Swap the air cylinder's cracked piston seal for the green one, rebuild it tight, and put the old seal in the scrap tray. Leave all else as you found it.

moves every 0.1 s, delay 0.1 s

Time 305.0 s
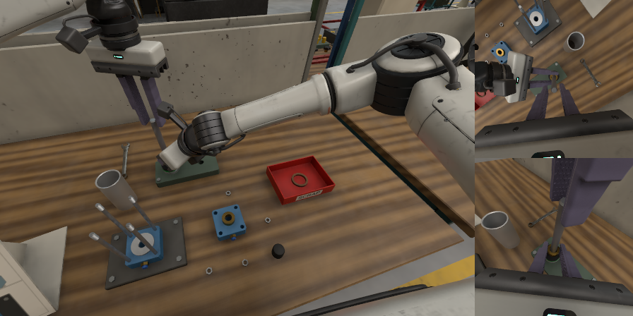C547 R446610343441572537554501584029e557535313 L448579343500600501402500519030e410524281

L499512500
L499507501
L499504502
hold
hold
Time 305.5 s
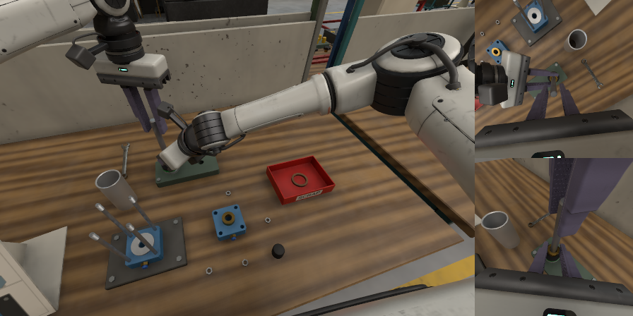C547 R446610343441572537554501584029e557535313 L447583343501600502402500519030e409527281

L500501500500500500470
hold
L499501501
hold
hold
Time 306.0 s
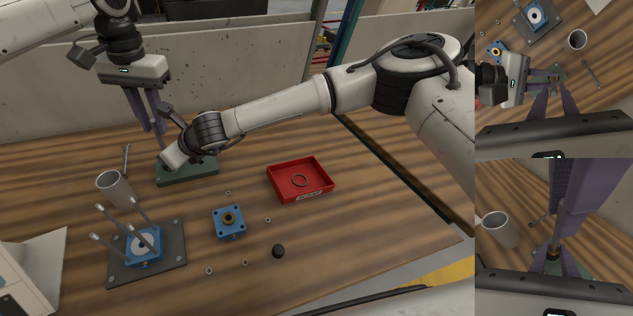C547 R446610343441572537554501584029e557535313 L448583343500600502402500519026e409527281

hold
hold
hold
L499501501500485500500e500496499
L499501501500469500500
L499500500500456500500
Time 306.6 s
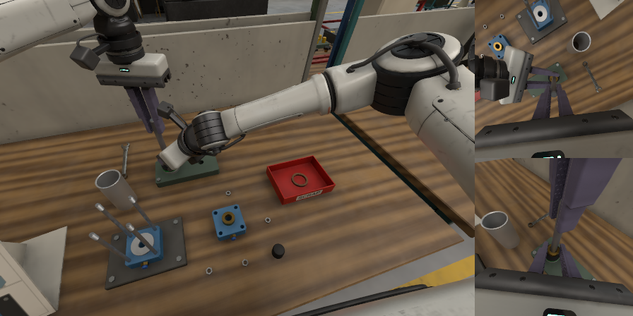C547 R446610343441572537554501584029e557535313 L448583343501600502400501503015e409527280

L499500500500446500500
L500501501499442500500e502497500
L500501501500442500500
L499501500500442500500e500495499
L499501500500442500500
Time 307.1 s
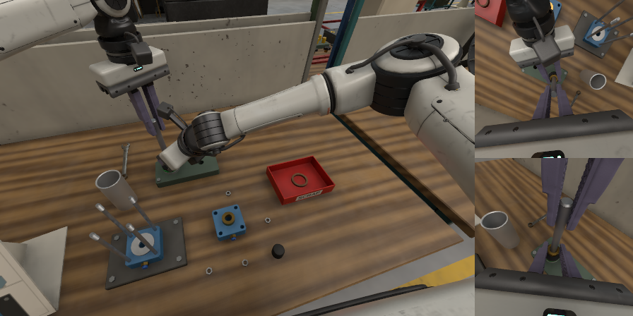C547 R446610343441572537554500584029e557535313 L449583343499600502445501416015e409526280

L499501501500442500500
L499501501499442500500e502497500
L499500501500442499500
L499500500500442500500
L499500500500442500500e500495499
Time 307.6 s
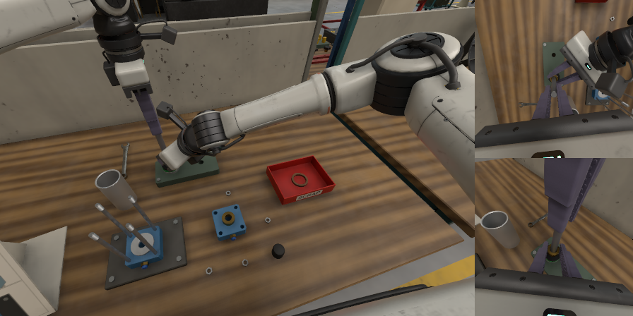C547 R446610343442572537554500584029e557535313 L449583343498600500550501413015e409524280

L500500500500442500500
L499500500500442500500
L500501500500442500500e501495499
L499501501500442500500
L499500501500442500500
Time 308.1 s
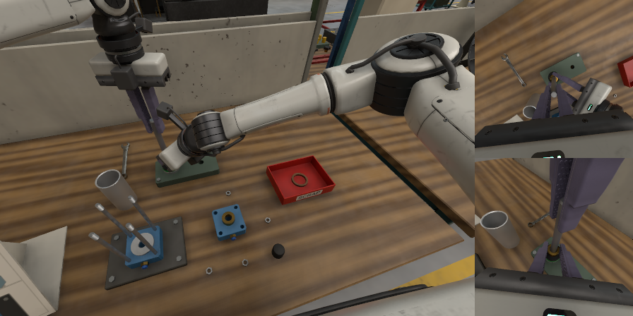C547 R446610343442572538554500584029e557535313 L450583344500600499600500506015e409522280

L499500501500442500500e502494500
L500500500500442500500
L500500500500442500500
L500500500500442500500e501495499
L500500501500442500500
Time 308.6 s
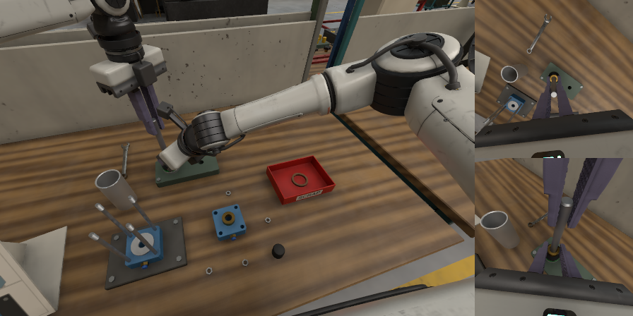C547 R446610343442572537554500584029e557535313 L449583345501600499540500592015e410520279

L500500501500444500500e503493499
L500500501500452500500
L499500501500463500514
L499500501500479500510
L499500501500493500500
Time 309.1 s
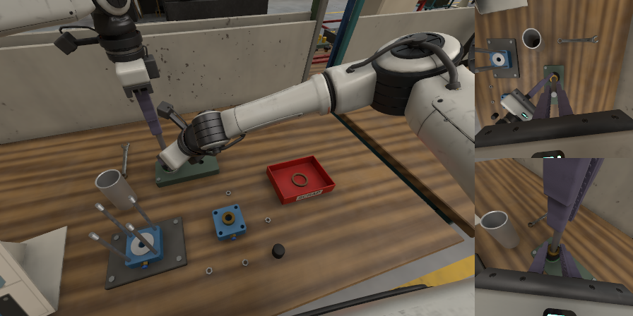C547 R446610343442572537554501584029e557535313 L448583344501600500455501590015e411517279

hold
hold
hold
L499501500500502500500
L500501500500514500500
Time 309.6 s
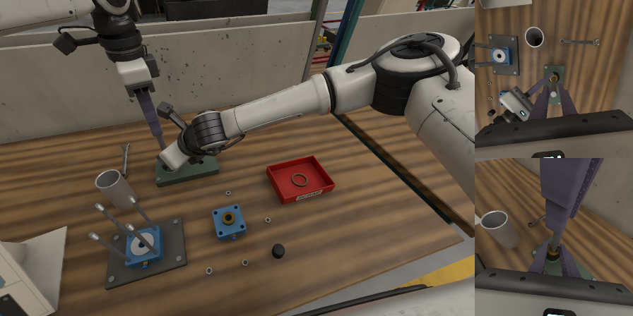C547 R446610343442572537554500584029e557535313 L448583344501600500453501589025e411517279

L500501500500530500500e499501500
L499501500500544500500
L499500501500553500500
L499501501499556500500e500504501
L500502501499557500500
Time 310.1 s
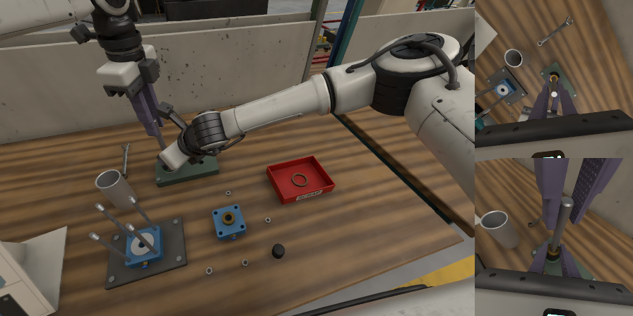C547 R446611343442572537554500584029e557535313 L449583345501600499525500597025e410519279

L500501500500558500500
L499501500500558500500e499504501
L499500501500557500500
L500500501500557500500
L499501501500558500500e500503501
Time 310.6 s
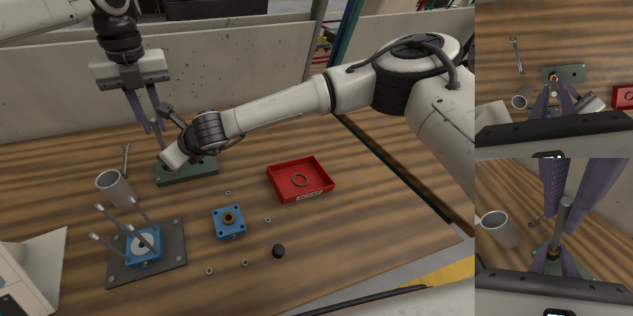C547 R446611343442572537554500584029e557535313 L450583344500600499598501521025e410521279

L499501501500558500500
L500500501500557500500
L500501501500557500500e501503502
L499501500500558501500
L500501500500558501500e500501500
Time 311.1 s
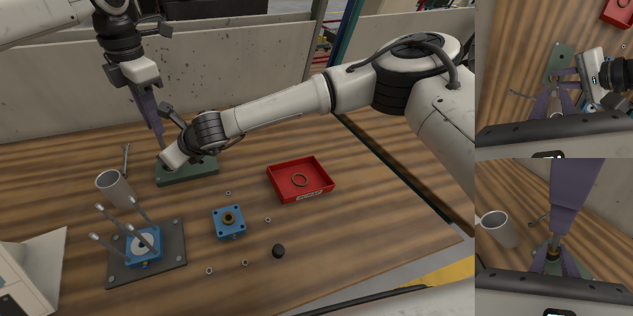C547 R446610343442572537554500584029e557535313 L450583343499600500563501422025e409524280

L500501500500557500500
L500500501500557500500
L499501501500558500500e500501500
L499501501500558500500
L499500501500558500500
